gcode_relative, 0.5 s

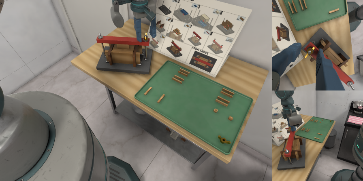R 618 -21 964, 0 0 -100, -68 73 0, 50. Camera 47 -293 1412, 53 29 -80, 43 -90 -5

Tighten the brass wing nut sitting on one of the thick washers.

G91 G1 X-6.0 Y-20.2 Z-0.1 A0.1 B-0.1 C53.6 S49.6
